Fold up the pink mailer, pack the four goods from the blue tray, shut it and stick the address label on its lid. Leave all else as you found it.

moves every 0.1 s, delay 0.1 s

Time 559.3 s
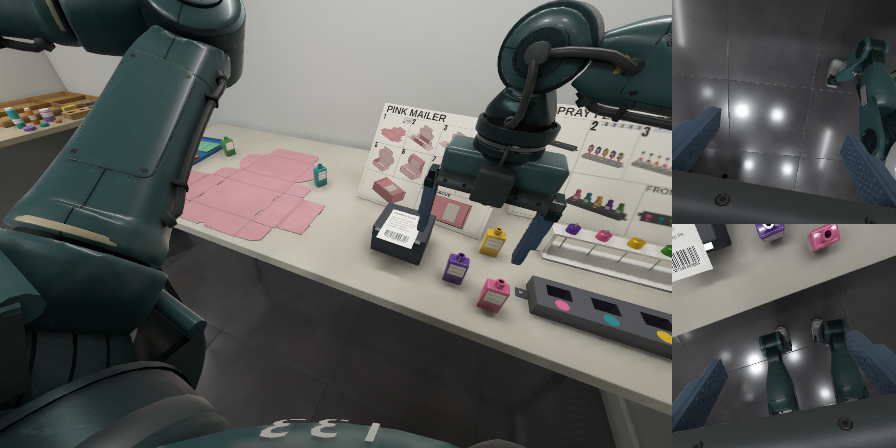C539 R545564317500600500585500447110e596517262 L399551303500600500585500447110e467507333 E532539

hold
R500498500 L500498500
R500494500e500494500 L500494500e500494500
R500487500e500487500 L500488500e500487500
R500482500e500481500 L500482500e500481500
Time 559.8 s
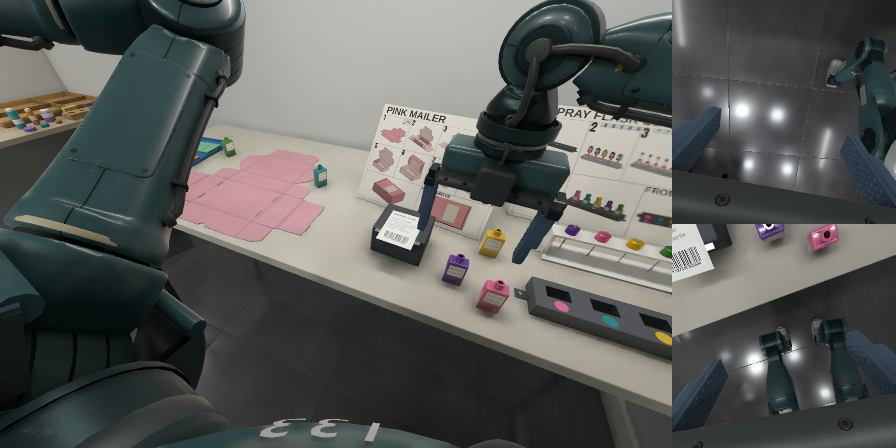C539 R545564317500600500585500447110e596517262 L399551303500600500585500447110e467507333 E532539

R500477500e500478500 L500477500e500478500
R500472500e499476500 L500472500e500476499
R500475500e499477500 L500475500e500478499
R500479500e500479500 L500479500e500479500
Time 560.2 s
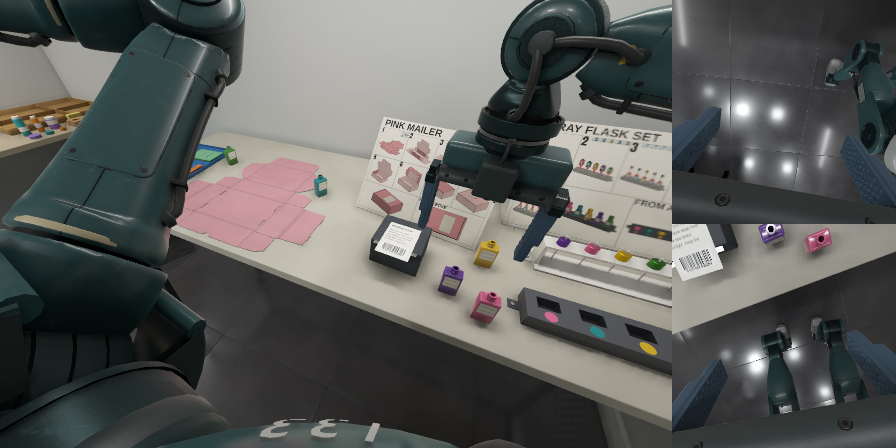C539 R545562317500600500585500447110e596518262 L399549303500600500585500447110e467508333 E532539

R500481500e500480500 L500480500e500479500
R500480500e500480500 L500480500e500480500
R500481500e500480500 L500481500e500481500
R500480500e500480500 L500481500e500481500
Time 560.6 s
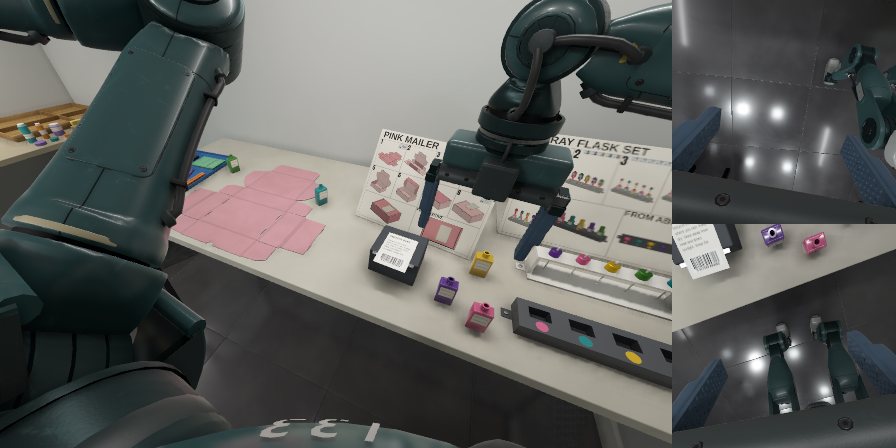C539 R545562317500600500585500447110e596517262 L399549303500600500585500447110e467507333 E532539

R500480500e500480500 L500480500e500480500
R500480500e500480500 L500480500e500480500
R500481500e500481500 L500481500e500480500
R500482500e500481500 L500482500e500481500
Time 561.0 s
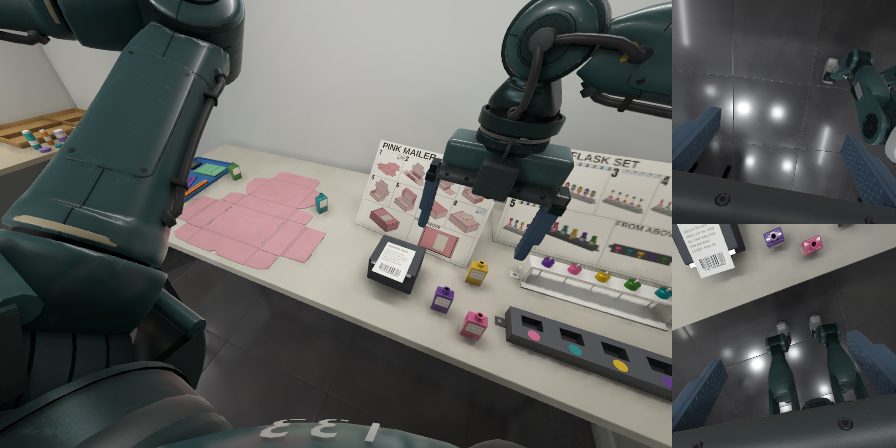C539 R545562317500600500585500447110e596517262 L399549303500600500585500447110e467507333 E532539

R500482500e500481500 L500482500e500481500
R500481500e500481500 L500481500e500481501
R500482500e501482500 L500482500e500481501
R500487500e501483501 L500487500e500482501
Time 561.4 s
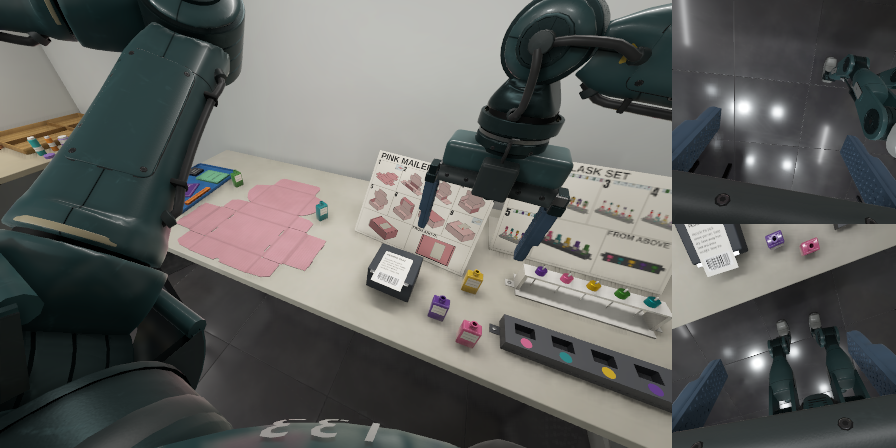C539 R545563317500600500585500447110e596517262 L399550303500600500585500447110e467508333 E532539

R500493500 L500493500e500490501
hold
hold
hold
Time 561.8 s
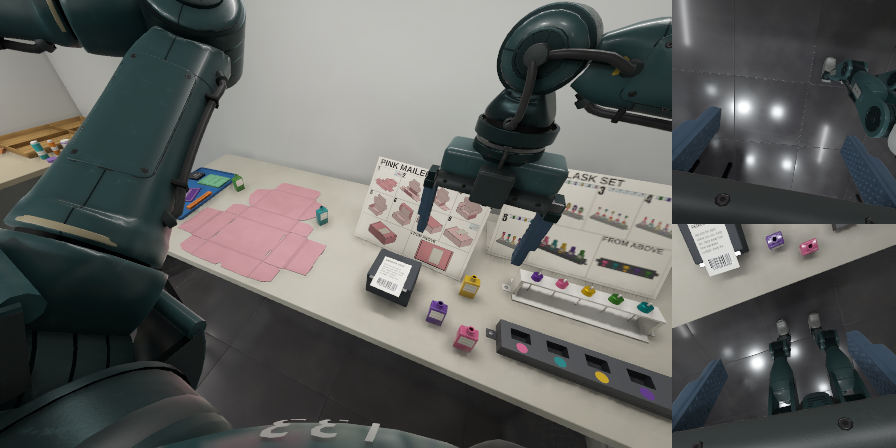C539 R545565317500600500585500447110e596517262 L399551303500600500585500447110e467507333 E532539

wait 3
L500499498499500500500
L500499496498500500500
L501498493497499500500
L501497490495499501500e497508505
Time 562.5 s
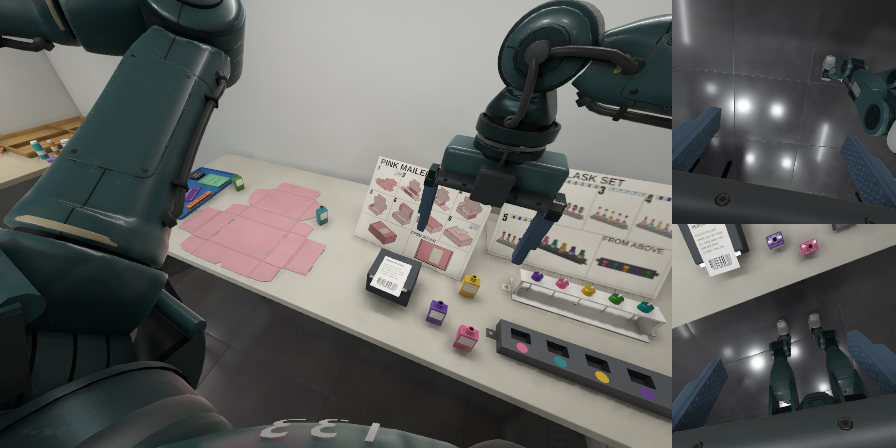C539 R545564317500600500585500447110e596517262 L399551302500600499585499447110e467507333 E532539

L502496487493499501500e496512507
L503494484492499500500e496513507
L504492482491498500500e495514507
L505490480489498500500e494516508
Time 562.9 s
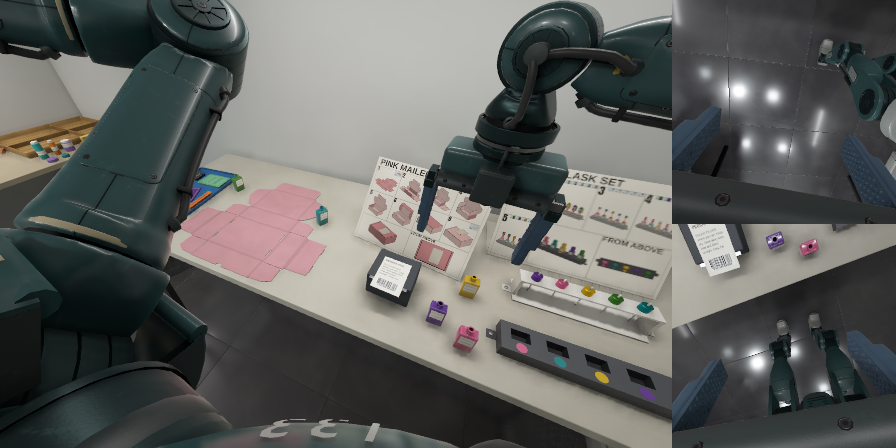C539 R545564317500600500585500447110e596517262 L400549296499599489586495448110e465511336 E532539

L507489478488497500500e494518509
L510487477487496500500e492519508
L512484477486496500500e491523509
L515481478486495500500e490523508
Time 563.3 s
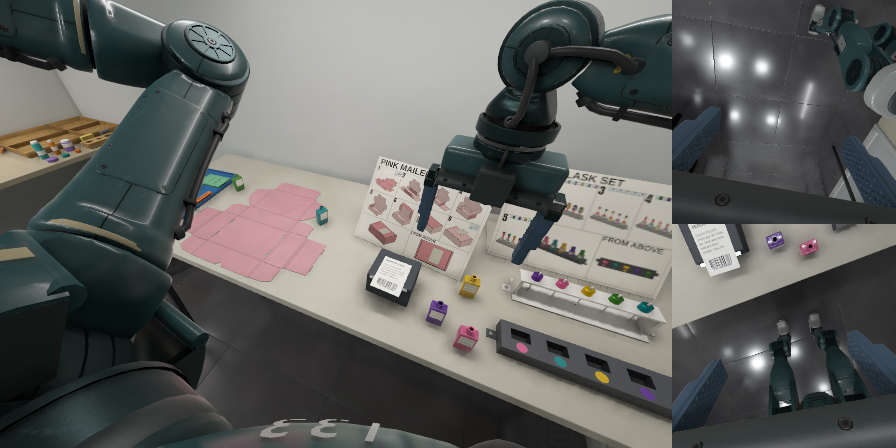C539 R545564317500600500585500447110e596517262 L403544287500596472588487454110e463519339 E532539

L519479479485493500500e488525507
L522477481485492500500e487527507
L525475484484492501500e485530506
L528475488484491501500e483530504
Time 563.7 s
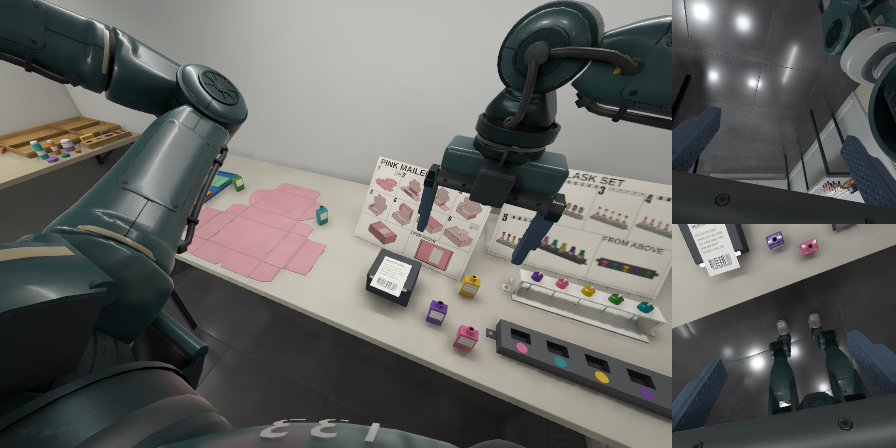C539 R545564317500600500585500447110e596517262 L411535278503588452592479466110e458530342 E532539

L531476492485491502500e481533503
L532477497486491503500e479532502
L532478502486492504500e478532499
L530481507486494505500e476530496
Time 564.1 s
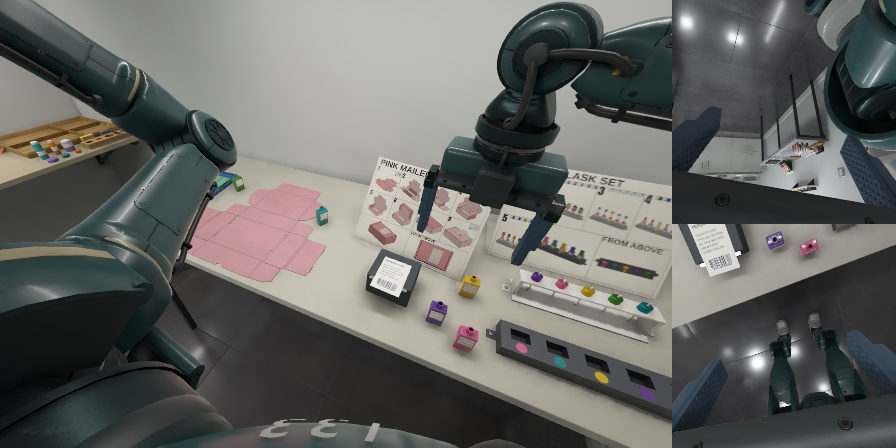C539 R545565317500600500585500447110e596517262 L422526274506577436595477481110e450544344 E532539

L528483510485496506500e475531494
L526486513484498507500e473530491
L523488516483500507500e472528489
L520489519482502507500e470526487
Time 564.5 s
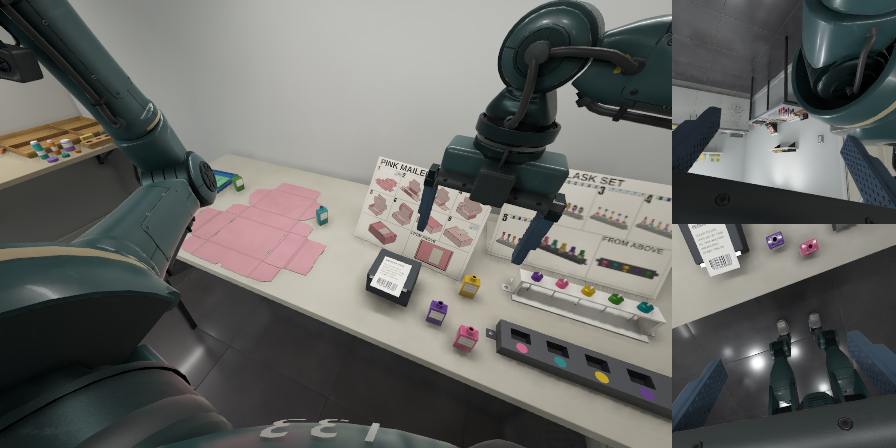C539 R545564317500600500585500447110e596517262 L436517278504559420599484494110e439557341 E532539

L519491521480503507500e470523485
L519494523478503506500e470520483
L520497526476502505500e469517481
L521500528475501505500e468513479
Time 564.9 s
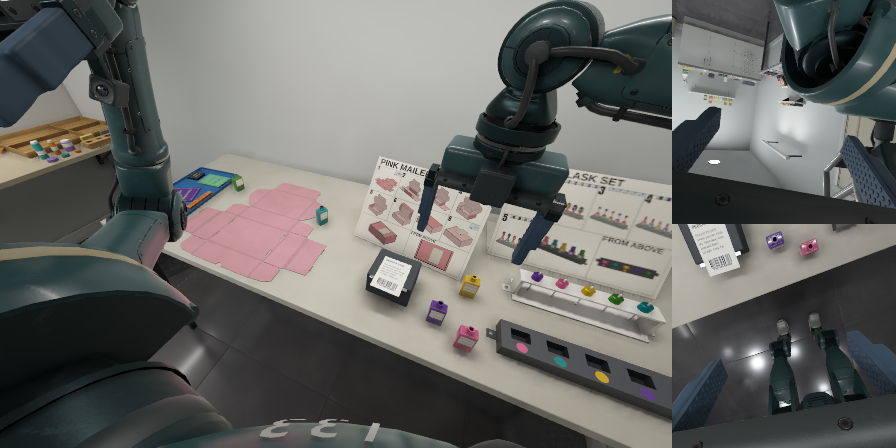C539 R545564317500600500585500447110e596517262 L445513287495532406600493493110e427567335 E532539

L522505529475499505500e468508478
L523511530474497505500e468504478
L523517531474495505500e469500478
L524523532473492506500e471496478
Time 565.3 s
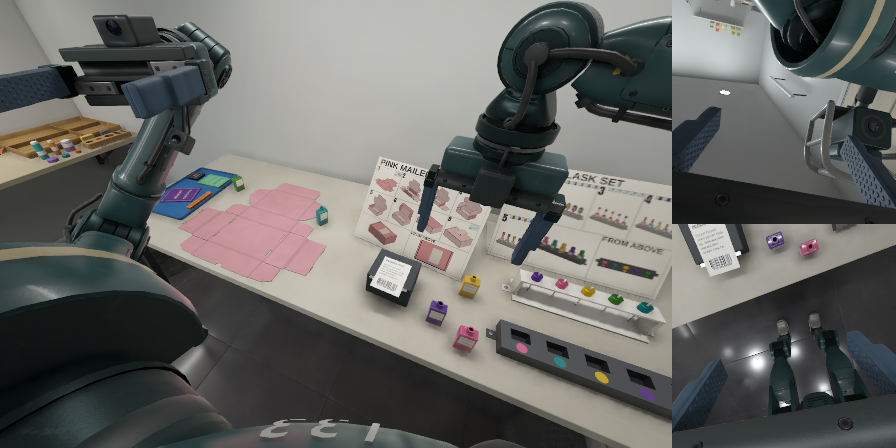C539 R545564317500600500585500447110e596517262 L455515300495494400600499495110e413572326 E532539

L525527532472489508500e472491479
L534529535466484514500e473485480
L548524539462480523500e478482485
L554513539464482528500e487485492
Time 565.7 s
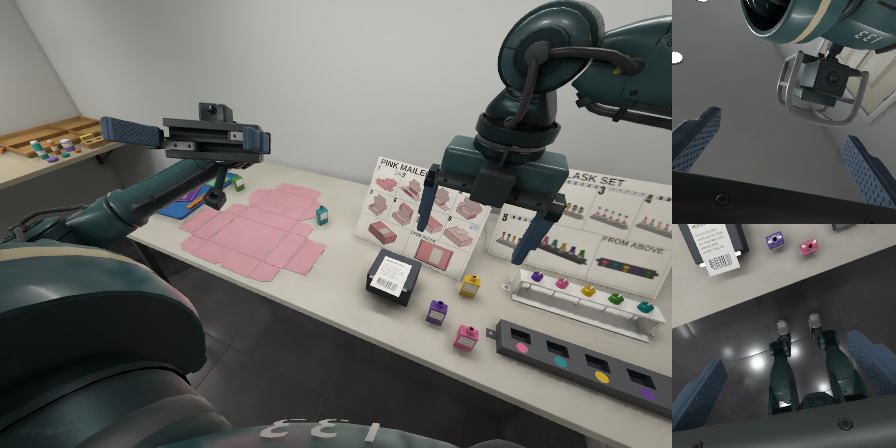C539 R545564317500600500585500447110e596517262 L467527314515451414599514509110e400568317 E532539

L553503536468487527500e495490498
L551498534470492526500e498492501
L547498534469495525500e501494503
L543500533469497523500e501496503
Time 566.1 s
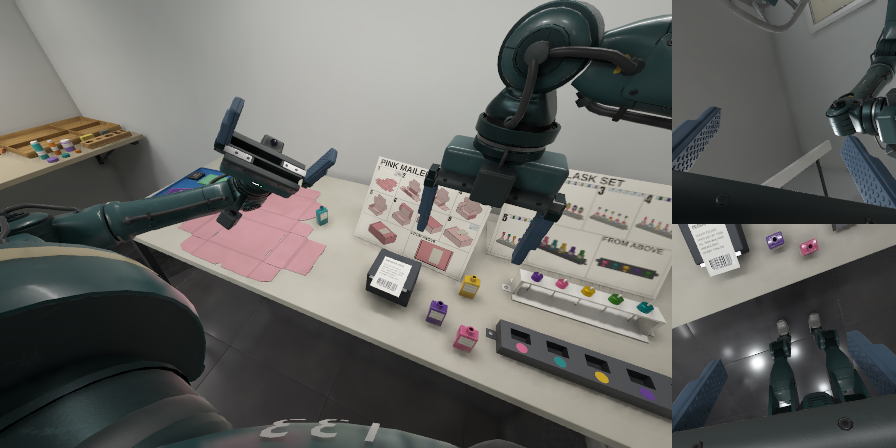C539 R545564317500600500585500447110e596517262 L490530330555432452581558510110e397564315 E532539

L541504532468498522500e502496504
L539508530466499521500e503495505
L536512528465500521500e503495505
L533514525465501520500e504495506
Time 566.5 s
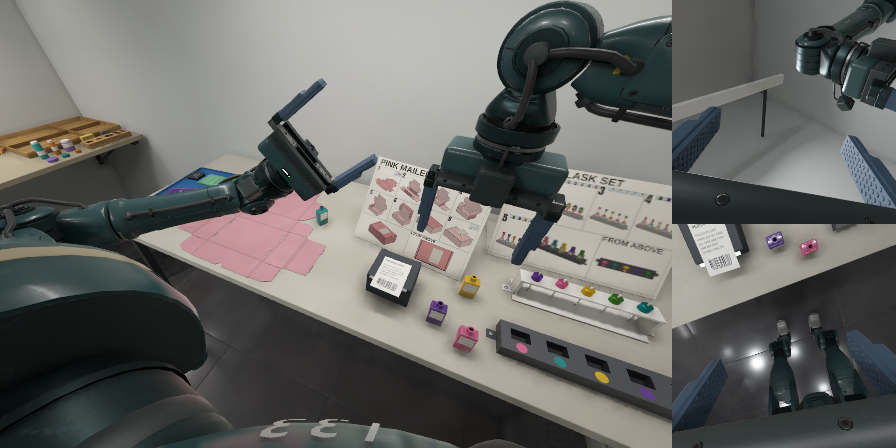C539 R545564317500600500585500447110e596517262 L508533344578440486557579479110e398563317 E532539

L531516521465501518500e504495507
L528517518464501517500e506496508
L526518514463501517500e507494509
L522518510464501516500
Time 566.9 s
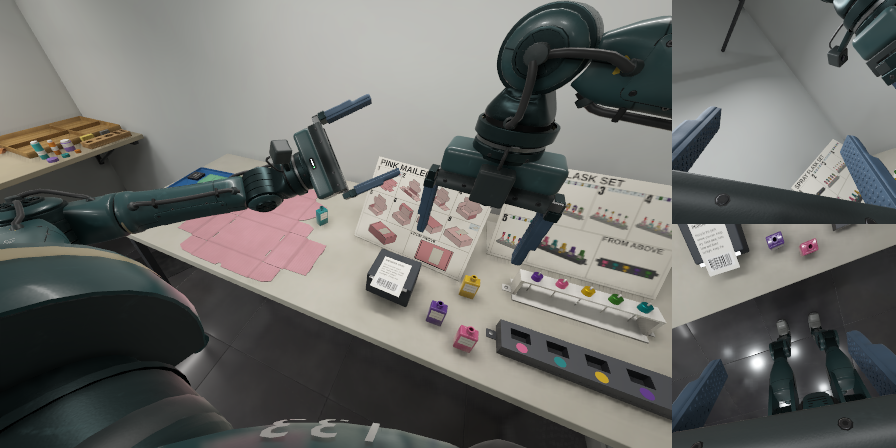C539 R545564317500600500585500447110e596517262 L522541354593464510534570437110e401561320 E532539

L519517506465500514500
L516518503465498514500
L512520500467496515500
L507521497469495515500e509489509
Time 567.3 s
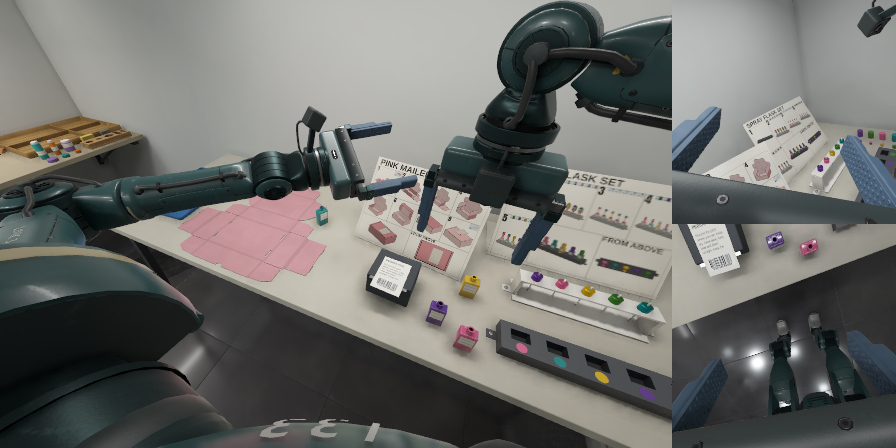C539 R545564317500600500585500447110e596517262 L530550357597496522522534409110e404557324 E532539

L503522495471494515500e506487508
L499522494473492515500e508485508
L495522492474491516500e507487507
L491520492477490516500e506488506
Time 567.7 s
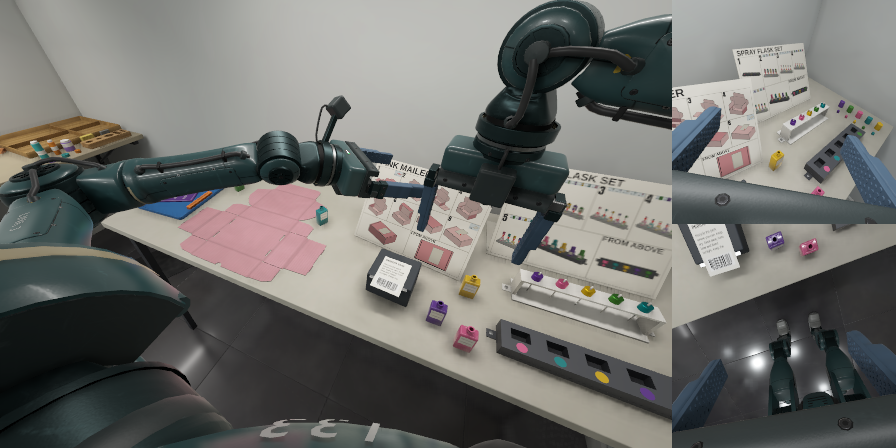C539 R545564317500600500585500447110e596517262 L532560355592529525528497404110e407552328 E532539

L488520491479489515500e506487505
L485518491481488515500e506487505
L483516490483487515500e505486505
L482515489486488515500e505488505
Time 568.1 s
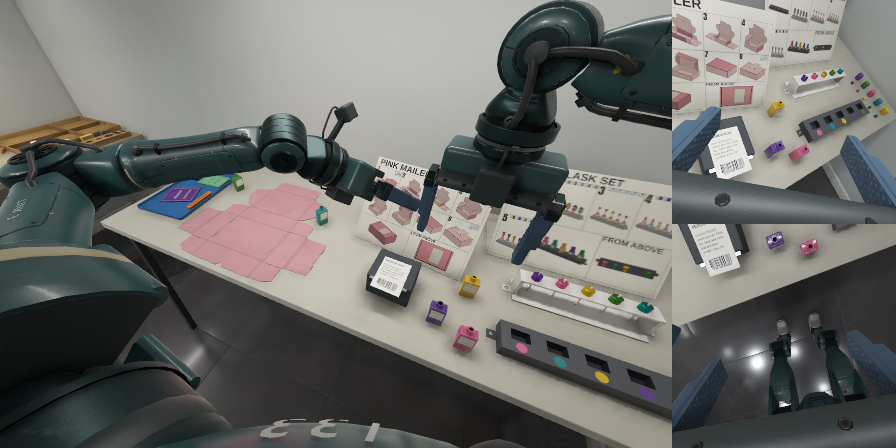C539 R545564317500600500585500447110e596517262 L527568352578557526546476415110e410547330 E532539

Re500498500 L481513488488489515500e506487504
L481513487489489514500e505487503
L481511486492490514500e505487503
L482510485494492514500e507489504
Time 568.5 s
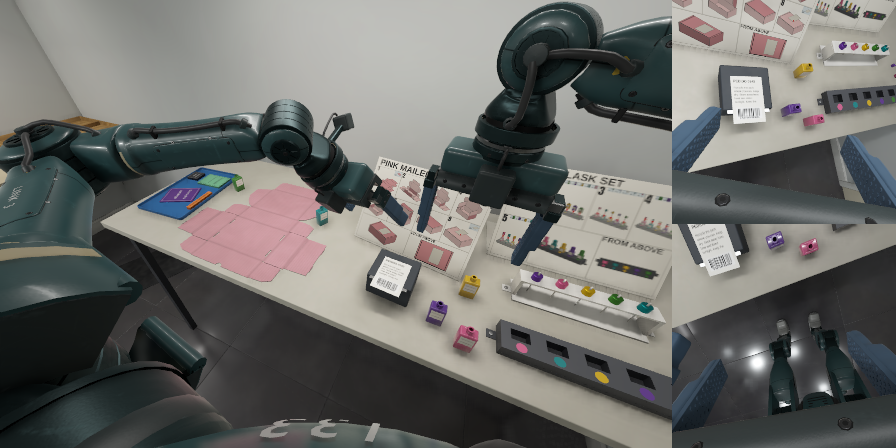C539 R545565317500600500585500447110e596517262 L519574347561575525564473428110e412542331 E532539

L482509485495493513500e506489503
L482508486496494512500e506489502
L483507487497495512500e507491503
L484506487498496511500e507490502
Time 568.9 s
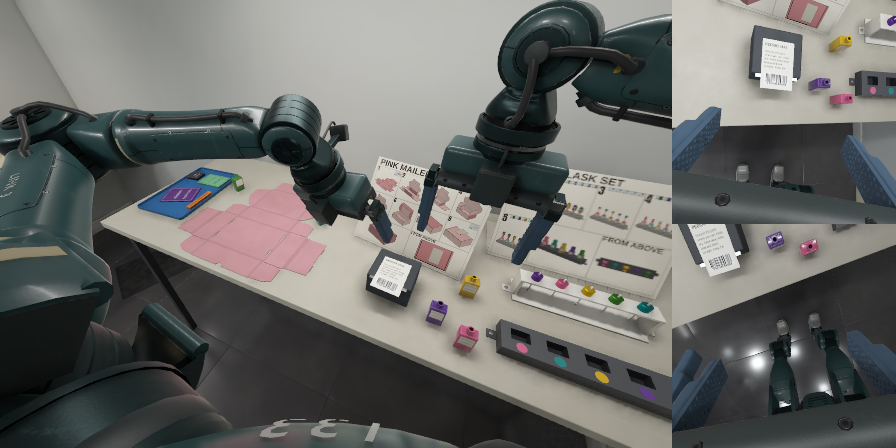C539 R545564317500600500585500447110e596517262 L510579340539589525578482440110e414537332 E532539

L486505490499496510500e505490502
L487504492500497509500
L489503493500498507500
L491502494500498506500
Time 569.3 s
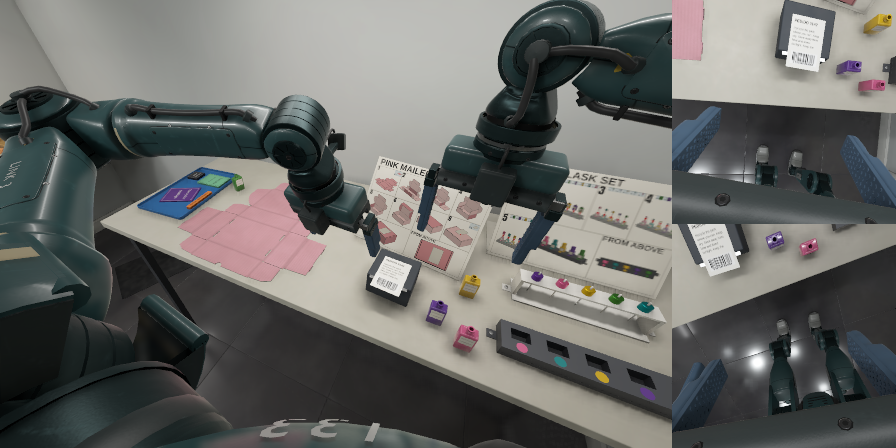C539 R545564317500600500585500447110e596517262 L504581336524594525583494445110e417533333 E532539

L493501496500498504500
L496501498500499503500e501494500
L498501499
hold
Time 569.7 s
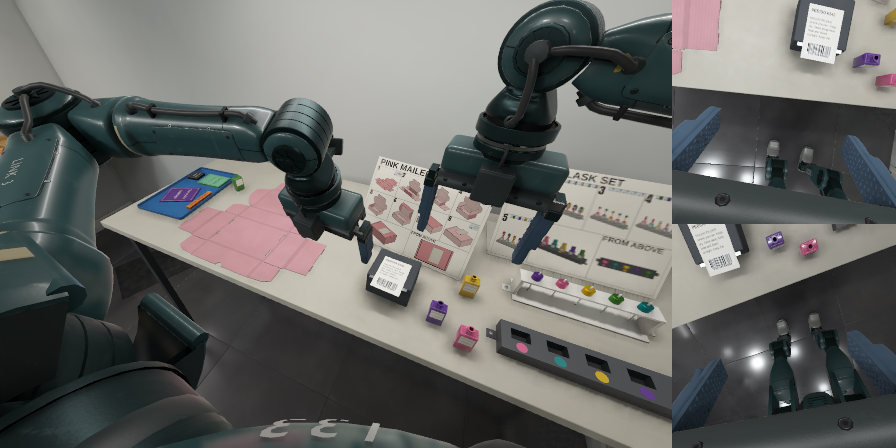C539 R545564317500600500585500447110e596517262 L500581334517595526585499447110e418531333 E532539

hold
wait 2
R498500499500501501500
R495500499500503504500
R491500498500505507500e504500497
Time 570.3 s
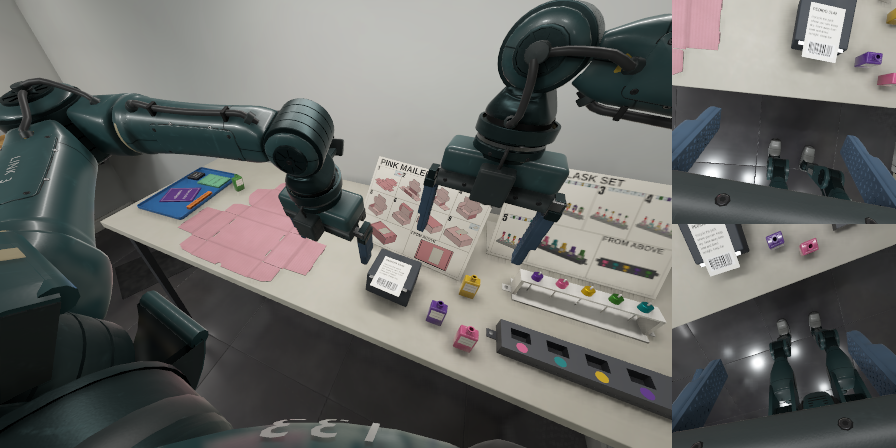C539 R545564317499600500584501446110e596517262 L500582334516595526585500447110e418531333 E532539

R487500497500507510500e505499496
R483498497499510513500e507500494
R479497496498513516500e508501494
R476494495497515519500e509501493
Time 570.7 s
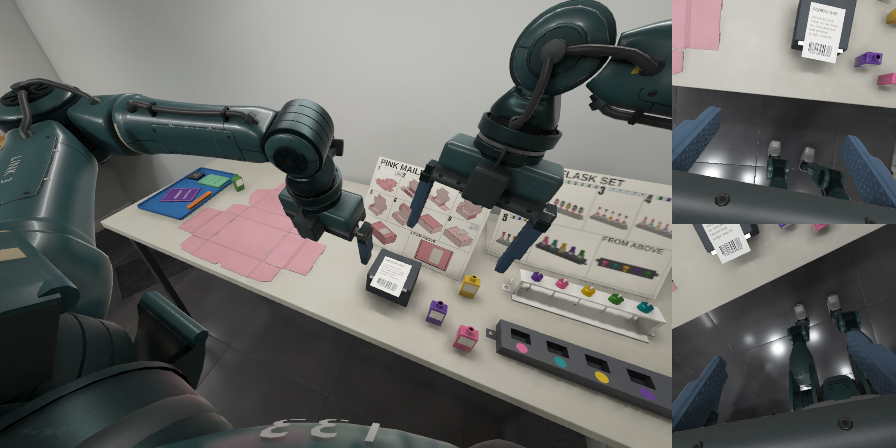C539 R539564316485599501577512437110e598517261 L500582334517595526585500447110e418531334 E532539

R474490495495518522500e511502491
R472485495493521524500e512503490
R471480496491524526500e513502488
R471474497488526529500e514502487
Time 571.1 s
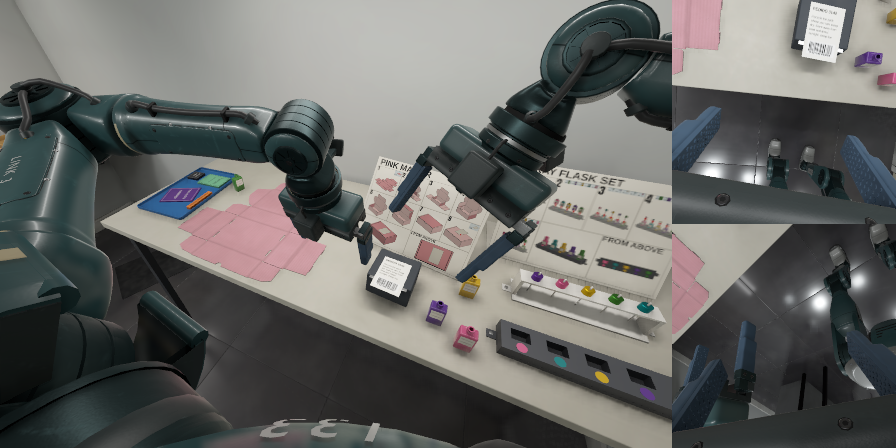C539 R528560314455589503551528418110e602518257 L500582334516595526585500447110e418531333 E532539

R474468499485528531500e514502486
R478462503481529533500e515503484
R484457507477531536500e515504483
R492454512473532537500e515505483
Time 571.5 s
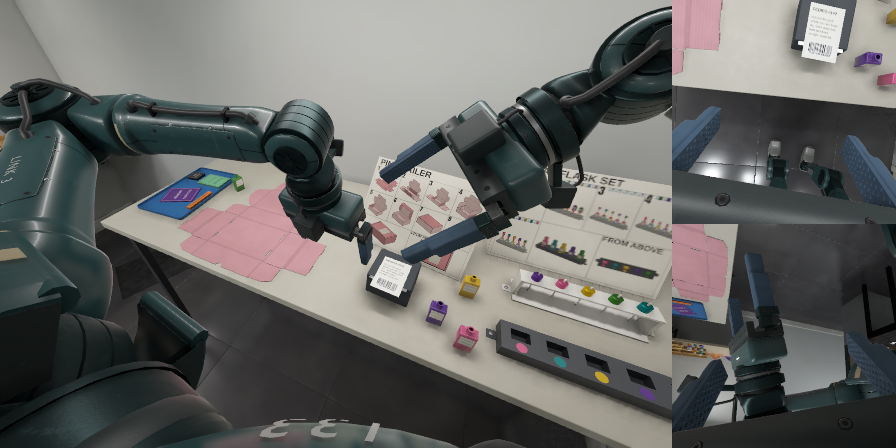C539 R516547314423562512500519402110e608518251 L500582334517595526585500447110e418531334 E532539

R502454516470533539500e515504481
R513455520467533541500e515505480
R524460524465532542500e515506479
R535467526463532543500
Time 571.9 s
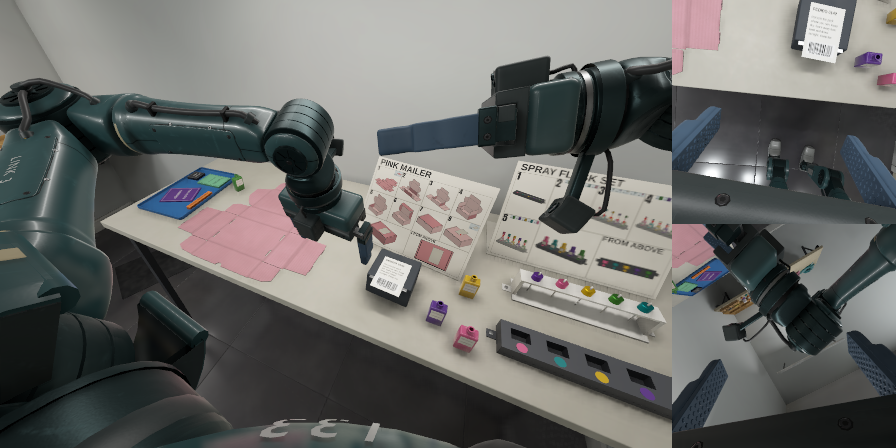C539 R516529319409527533460472413110e614519242 L500582334517595526585500447110e418531333 E532539

R545477527462531544500
R553488526462531546500
R559502522462531546500
R563515516462531545500
